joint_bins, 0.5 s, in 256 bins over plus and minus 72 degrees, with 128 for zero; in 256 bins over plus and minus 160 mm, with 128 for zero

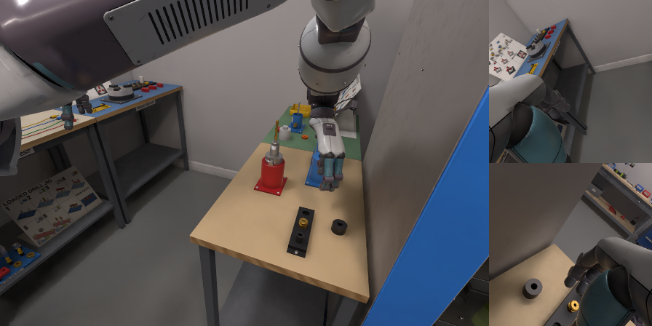R joints 14 115 -38 84 -58 86 -10, 311 -833 147, 0 1 -100, -97 25 0, 60, tips 22 17 153, 34 98 155, 9 98 154. L joints 132 19 -101 122 64 -85 106, 589 -117 272, 0 0 -100, -100 0 0, 119, tips 21 13 152, 30 -130 154, 6 -130 154. Torso joints 458. Base. Camera -214 -481 538, 84 -18 -51, -20 -98 2

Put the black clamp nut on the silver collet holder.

133 127 108 133 115 108 108 129 128 124 128 128 131 128 128 131 128 128 128 128 128 128 128 128 255 128 128 128 128 128 128 128 128 128 128 128 128 128
